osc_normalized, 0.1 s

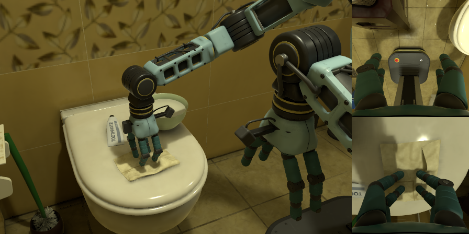R 447 -409 27, -1 2 -100, -11 99 2, 23, tips 18 -20 131, 19 19 131, -19 20 131, -19 -20 131. L 348 -12 232, 0 0 -100, 0 -100 0, 112, tips 19 66 131, 19 -66 131, -19 -66 131, -19 66 131. Camera 677 314 629, -34 -77 -54, -91 41 0

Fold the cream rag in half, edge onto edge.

[0.000, 0.000, 0.000, 0.000, 0.000, 0.000, 0.59, 0.000, 0.000, 0.000, 0.000, 0.000, 0.000, 0.000, 0.000, 0.000, 0.000, 0.000, 0.000, 0.000, 0.000, 0.000, 0.000, 0.000, 0.000, -1.00, 0.000, 0.000, 0.000, 0.000, 0.000, 0.000, 0.000, 0.000, 0.000, 0.000, 0.000, 0.000]
